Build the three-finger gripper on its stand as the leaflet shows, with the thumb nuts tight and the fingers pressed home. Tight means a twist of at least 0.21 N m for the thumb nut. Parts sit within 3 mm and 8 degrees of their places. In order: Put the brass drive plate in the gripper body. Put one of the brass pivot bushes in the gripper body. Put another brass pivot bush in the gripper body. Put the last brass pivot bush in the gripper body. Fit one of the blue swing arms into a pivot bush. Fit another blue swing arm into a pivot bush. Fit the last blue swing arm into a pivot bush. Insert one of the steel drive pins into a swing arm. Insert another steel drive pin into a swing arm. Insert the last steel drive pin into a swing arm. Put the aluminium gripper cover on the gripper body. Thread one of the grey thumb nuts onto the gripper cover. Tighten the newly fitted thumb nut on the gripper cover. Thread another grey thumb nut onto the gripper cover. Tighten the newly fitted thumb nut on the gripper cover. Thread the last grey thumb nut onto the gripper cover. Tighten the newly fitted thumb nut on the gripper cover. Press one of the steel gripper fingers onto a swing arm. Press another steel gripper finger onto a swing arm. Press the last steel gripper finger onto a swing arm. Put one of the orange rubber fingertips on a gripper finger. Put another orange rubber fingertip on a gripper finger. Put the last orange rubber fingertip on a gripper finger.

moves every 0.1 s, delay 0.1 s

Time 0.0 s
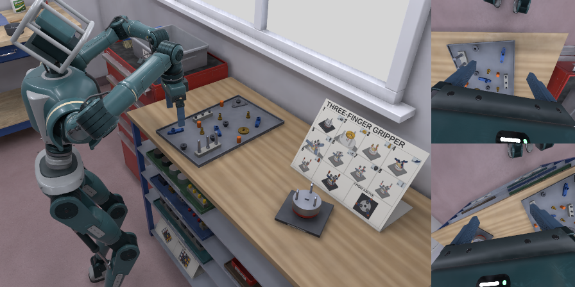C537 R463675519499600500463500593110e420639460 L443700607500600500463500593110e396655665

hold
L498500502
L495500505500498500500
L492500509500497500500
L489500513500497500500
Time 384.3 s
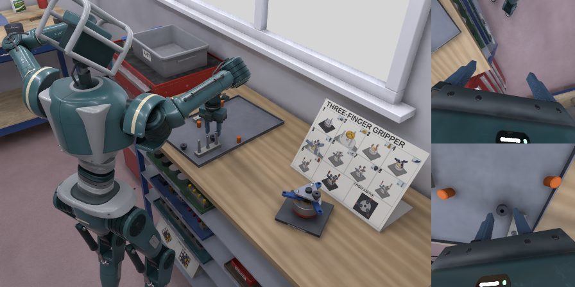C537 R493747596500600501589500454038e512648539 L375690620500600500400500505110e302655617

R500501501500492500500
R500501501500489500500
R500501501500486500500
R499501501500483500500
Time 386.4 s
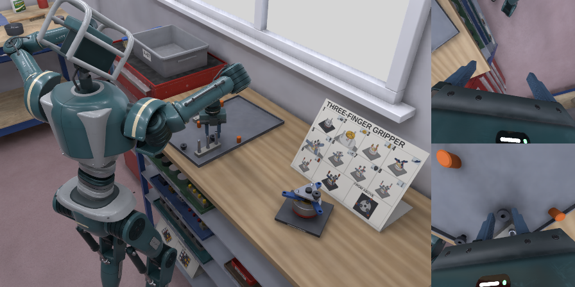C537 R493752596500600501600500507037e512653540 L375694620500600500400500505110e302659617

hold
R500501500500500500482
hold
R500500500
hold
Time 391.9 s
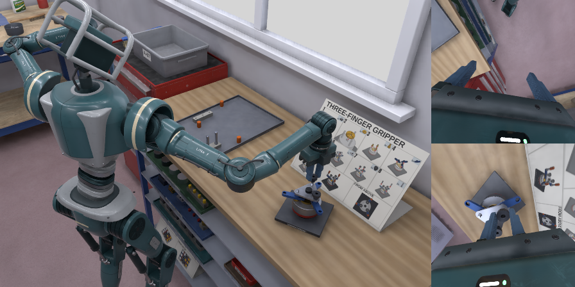C537 R576723495499600501589500545027e512690462 L375694620500600500400500505110e302658617

R501502500
R501502499
R500502499
hold
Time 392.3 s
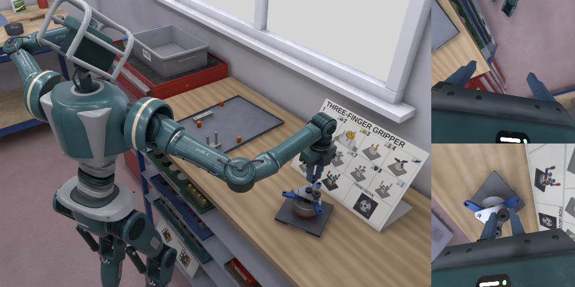C537 R576724495499600501589500545027e512690462 L375694620500600500400500505110e302658617

R499501500
R499502501
R500502500
R500502500
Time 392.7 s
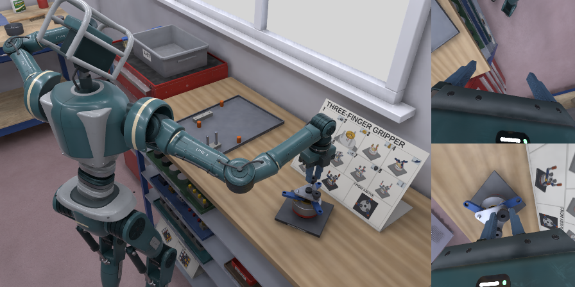C537 R576724495499600501589500545027e512691461 L375694620500600500400500505110e302658617

R500503500
R500502500
R500502500
hold
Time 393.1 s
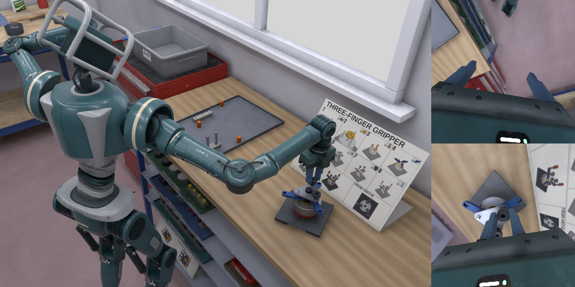C537 R576725495499600501589500545027e512691461 L375694620500600500400500505110e302658617

R500503501
hold
R500500500
hold
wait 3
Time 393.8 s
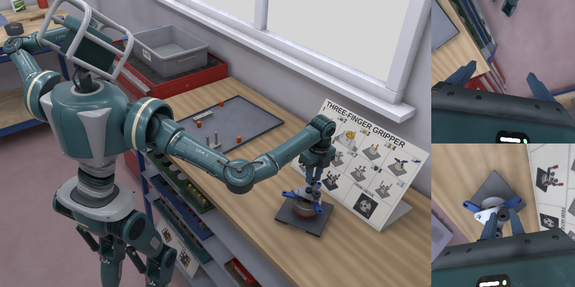C537 R576725495499600501589500545027e512691461 L375694620500600500400500505110e302658617

hold
R500500501500511500500
R500500501500523500500
R500500501500535500500
R500500501500546500500
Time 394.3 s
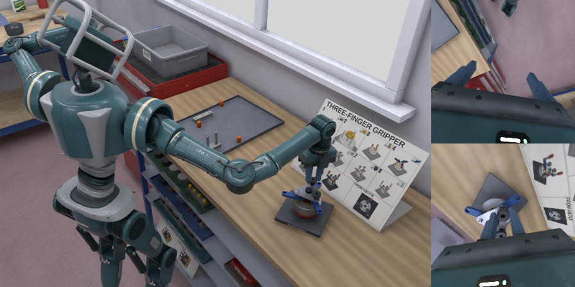C537 R576725495500600501597500523027e512691461 L375694620500600500400500505110e302658617

R499500501501550500500
R499500501501550500500
R499500501500550500500
R499500502500551500500
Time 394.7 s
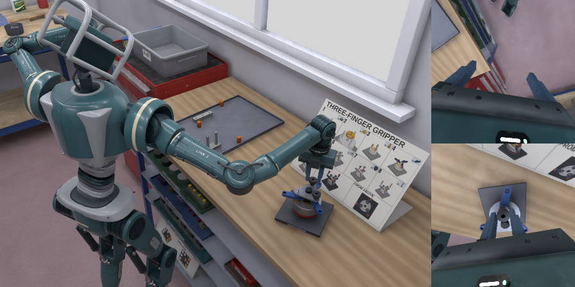C537 R576725495501600501587500450027e512693462 L375693620500600500400500505110e302658617

R499501502500551500500
R499501502500550500500
R499501502500550500500
R499501502501550500500e500499499
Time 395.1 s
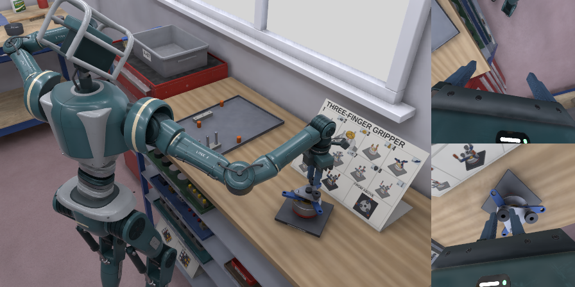C537 R577725494502600500526499404027e512694463 L375693620500600500400500505110e302658617

R499501502501551500500
R499501502500551500500e500499499
R499501503501550500500
R499501503501550500500
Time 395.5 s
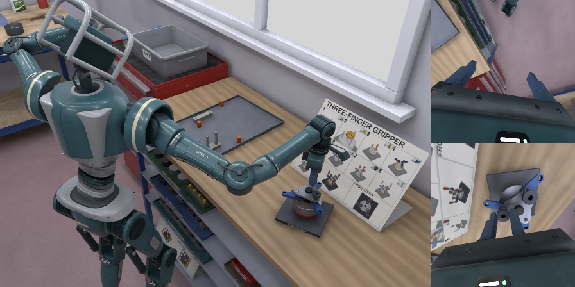C537 R577725494502600498451500413027e512694463 L375694620500600500400500505110e302659617

R499501503501550501500e500497499
R499501503501550500500
R499502502501550500500
R500502502501549500500
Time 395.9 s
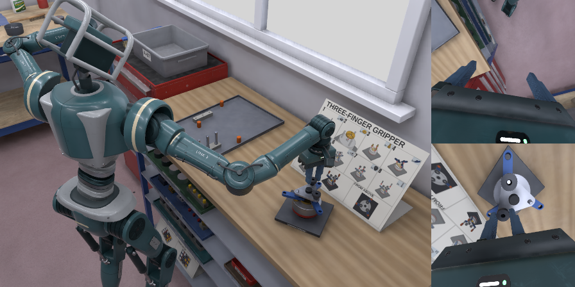C537 R576726494501600498404500472026e512694463 L375694620500600500400500505110e302659617

R500502502501540501500
R499502502501528501500
R499502502501515500500
hold
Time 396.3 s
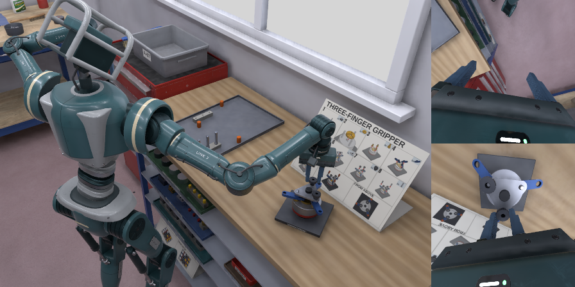C537 R576726494500600498403500524026e512695463 L375694620500600500400500505110e302659617

hold
R500500500500500500500
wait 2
R500500501
R500500501500500500515
R500500501500500500509
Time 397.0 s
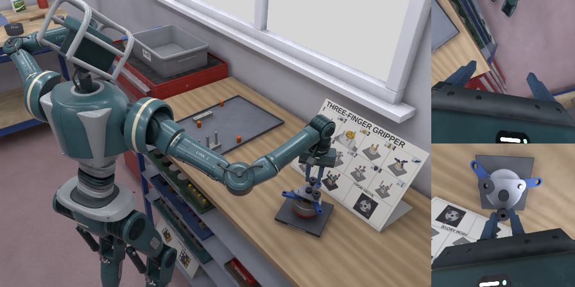C537 R576726494500600498404501526026e512696463 L375694620500600500400500505110e302659617

hold
hold
R500500499500499500500
R500501500500490501500e500495497
R499502501500479501500
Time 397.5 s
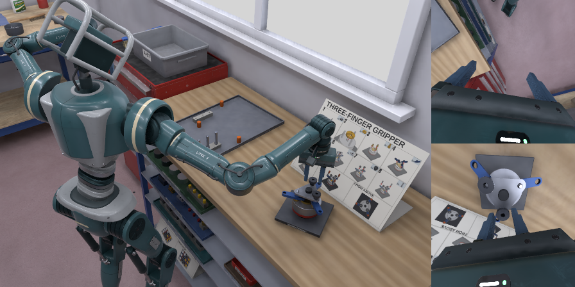C537 R576725494500600498403501526035e512696463 L375694620500600500400500505110e302659617

R500500501500466500500
R500500500501454500500e499495497
R500500499500449500500
R500500499500448500500
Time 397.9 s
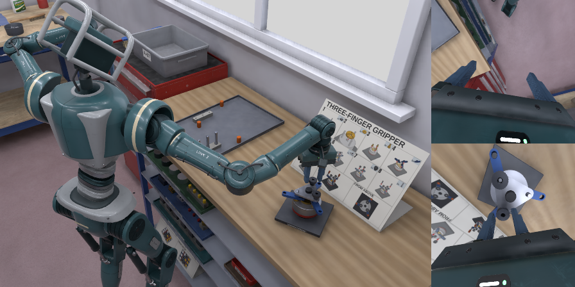C537 R576726495500600499403500476035e512693462 L375693620500600500400500505110e302659617

R500500500500448500500
R500500500500447500500
R500500500500447500500
R500500500500448500500
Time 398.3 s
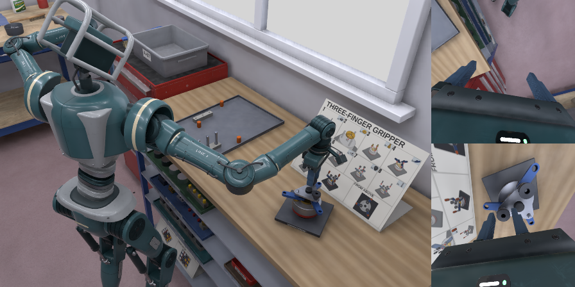C537 R576726495501600499450500413035e512692461 L375694620500600500400500505110e302659617

R500500500500448500500
R500500500500447500500
R500500500500447500500
R500500500501447500500
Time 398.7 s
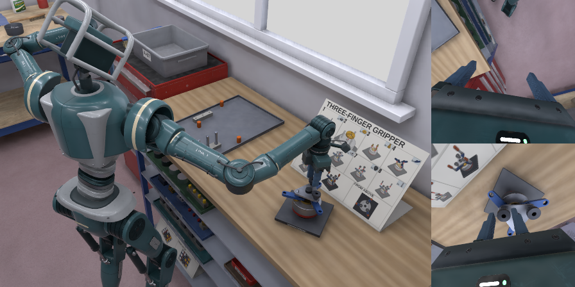C537 R576726495501600500528500404035e512691461 L375694620500600500400500505110e302659617

R500500500501448500500e499495498
R500500500500448500500
R500500500500447500500
R500500500500447500500
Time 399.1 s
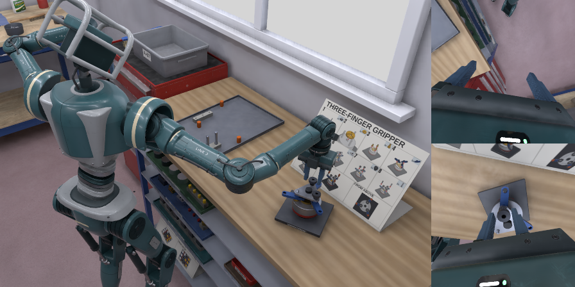C537 R576726495501600501589500454035e511690461 L375693620500600500400500505110e302658617

R501500500500448500500
R500500500500448500500
R500500499500447500500
R500500499500448500500
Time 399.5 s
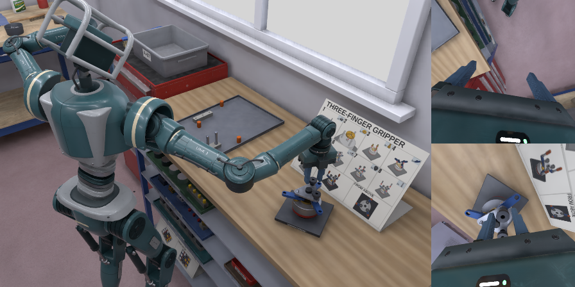C537 R576726495500600501595500532035e512689461 L375694620500600500400500505110e302658617

R500500500500457500500
R499500501500468500500
R499500501500481500500
hold
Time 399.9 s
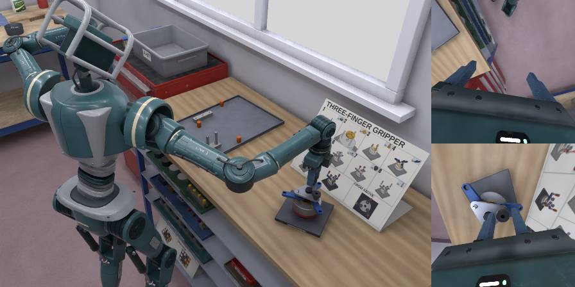C537 R576726495499600501559500581035e511689460 L375694620500600500400500505110e302658617

hold
R500500499500500500482
hold
R500500500
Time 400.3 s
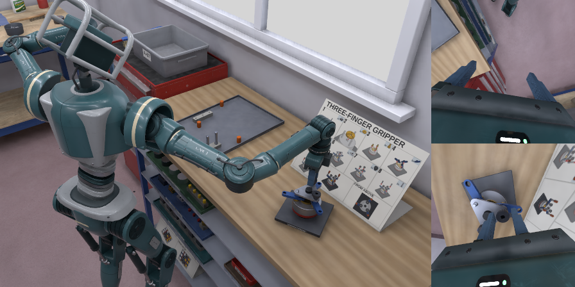C537 R576726495499600501550500587030e511689460 L375694620500600500400500505110e302658617

hold
hold
hold
R501500501500512500500
R501500501500525500500
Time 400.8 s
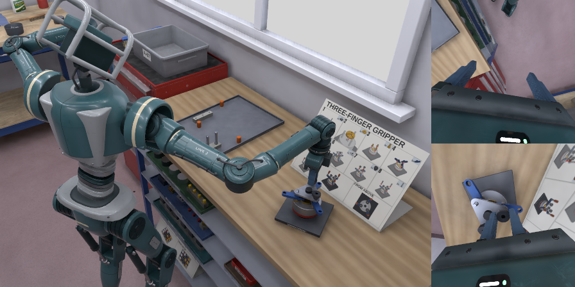C537 R576726495499600501552500586027e511689460 L375694620500600500400500505110e302658617

R501500500500537500500
R501500500500547500500
R501500500500552500500e500499499
R500500500500554500500
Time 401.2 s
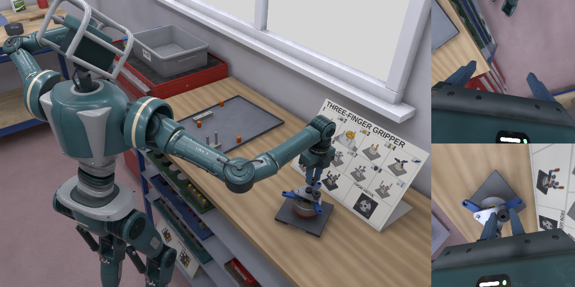C537 R576726495499600501592500540027e512689461 L375694620500600500400500505110e302658617

R500500500500553500500
R500500500500552500500
R500500500500553500500
R500500500500553500500
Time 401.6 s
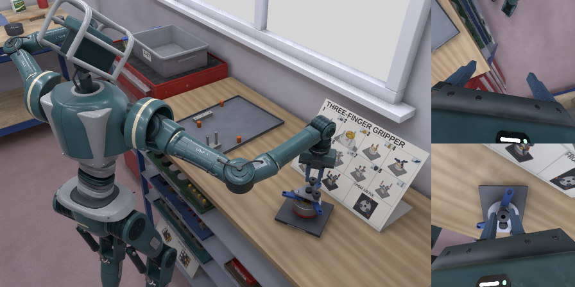C537 R576726495501600501592500461027e512690461 L375693620500600500400500505110e302659617

R500500500500553500500
R499500500500553500500
R499500500500553500500
R499500501500552500500e500500500
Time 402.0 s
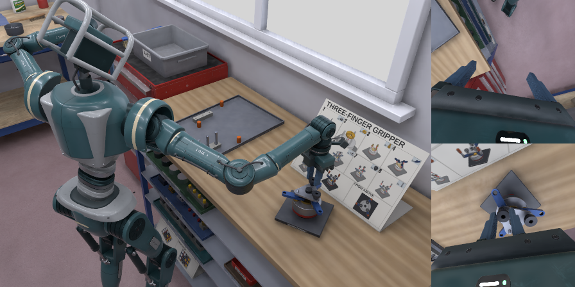C537 R577726495502600501535500406027e512691461 L375694620500600500400500505110e302659617

R498500501500552500500
R498500501500553500500
R499500501500553501500
R499500502501552501500
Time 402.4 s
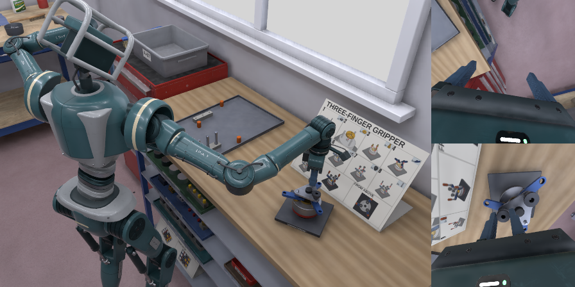C537 R577726494502600499456500410027e511692461 L375694620500600500400500505110e302659617

R499500502501552500500
R499500502500553500500
R499500502500553500500
R500500502501550500500e500500500
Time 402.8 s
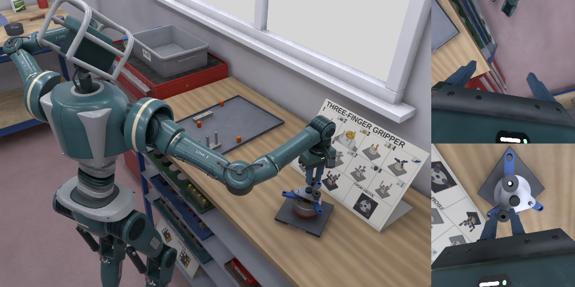C537 R576726494501600498405500470027e512693462 L375693620500600500400500505110e302659617

R500500502501541500500
R500500502501530500500
R500500502501516500500
hold
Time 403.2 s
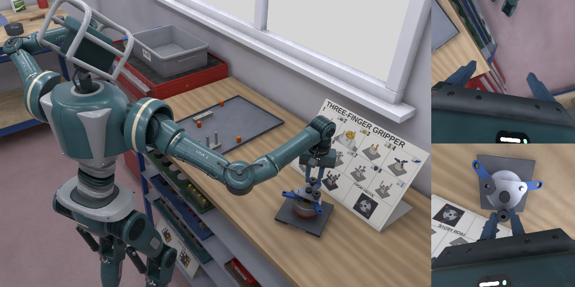C537 R576726494499600498403500525027e512694462 L375693620500600500400500505110e302659617

hold
R500500500500500500500
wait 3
R500500501500500500514
R500500501500500500508
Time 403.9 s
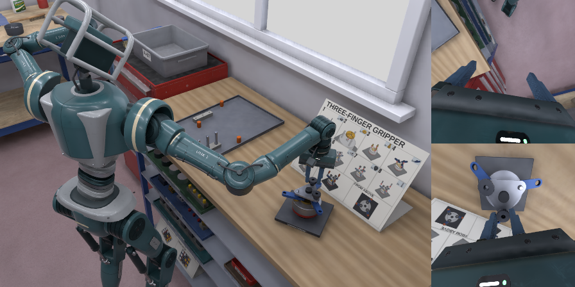C537 R576726494499600498404500527027e512694462 L375694620500600500400500505110e302659617

hold
hold
R500500500500499500500
R500500500500490500500
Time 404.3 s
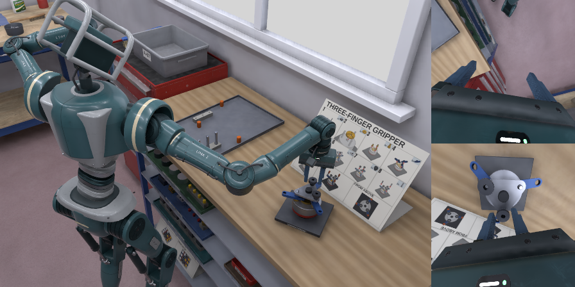C537 R576726494499600498404500527035e512694462 L375694620500600500400500505110e302659617

R500500501501479500500
R500500501501465500500
R500501500500454500500
R500500500500449500500
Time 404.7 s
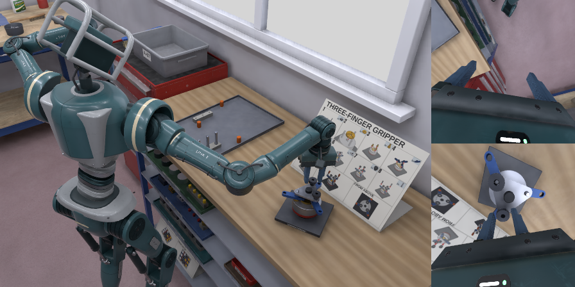C537 R576726494500600499401500486035e512694462 L375694620500600500400500505110e302659617

R500500500500448500500
R500500500500447500500
R500500500500447500500
R500500500500448500500
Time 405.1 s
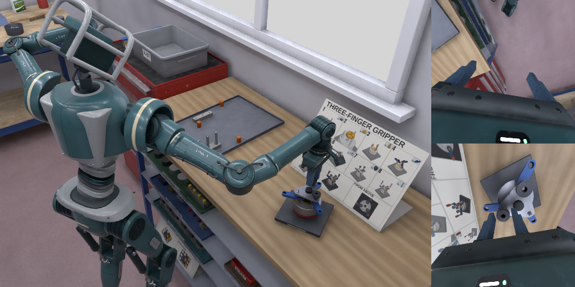C537 R576726494501600499442500419035e512693462 L375694620500600500400500505110e302659617

R501500501500448500500
R501500501500447500500
R500500500500447500500
R499500499501447500500
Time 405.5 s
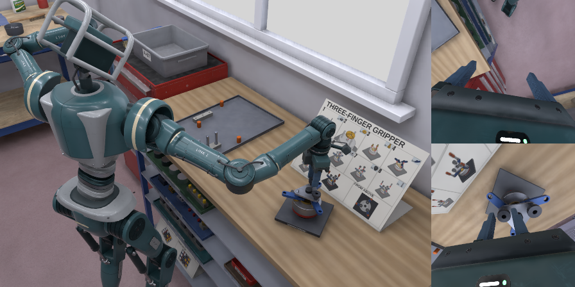C537 R577726495501600500518500402035e512691461 L375694620500600500400500505110e302659617

R500500500501447500500
R500500500500448500500e500495498
R500499500500448500500
R500500500500447500500
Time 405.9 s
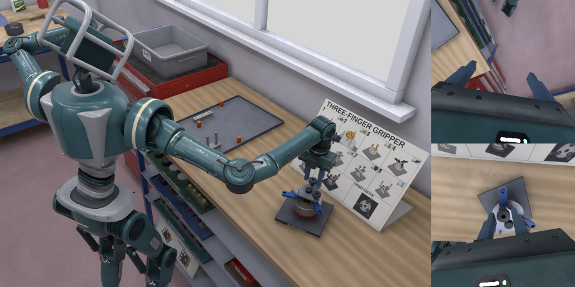C537 R576726495501600501578500437035e512690461 L375694620500600500400500505110e302659617

R500500500500447500500
R500500500500448500500
R500500500500448500500
R500500500500447500500
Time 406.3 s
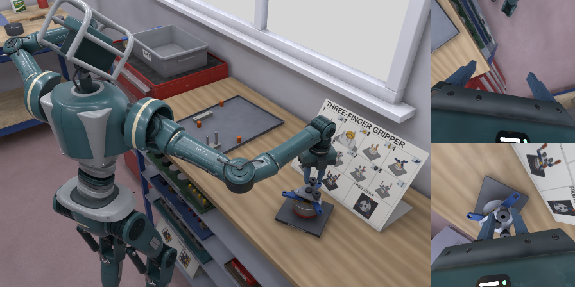C537 R576726495500600501599500513035e512690460 L375694620500600500400500505110e302659617

R500500500500448500500
R500500500500457500500
R499500500500468500500
R499500500500481500500
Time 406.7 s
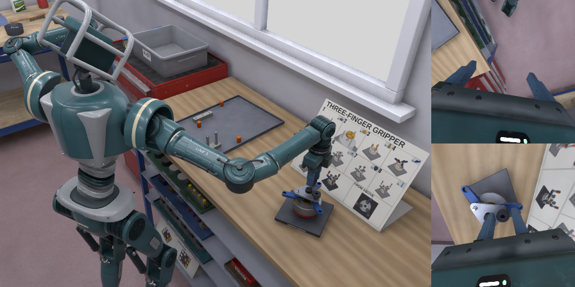C537 R576726495499600501559500581035e512689460 L375694620500600500400500505110e302659617

hold
hold
R500500500500500501482
hold
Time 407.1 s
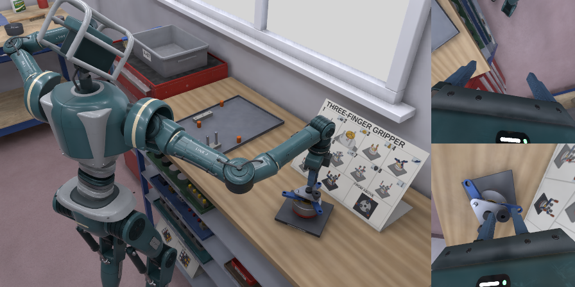C537 R576726495499600501550500587035e511689460 L375694620500600500400500505110e302659617

hold
hold
hold
hold
R501500500500512499500
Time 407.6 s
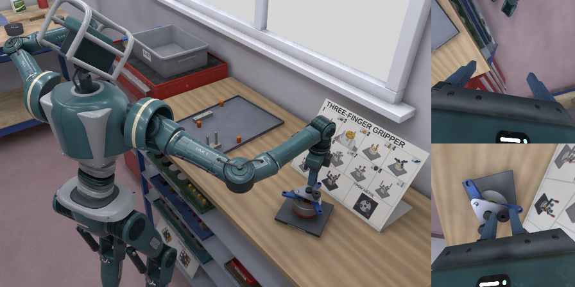C537 R576726495498600501550500587026e512689460 L375694620500600500400500505110e302659617

R501500500500525499500e499498499
R500500500500537500500
R500500500500547500500
R500500500500552500500
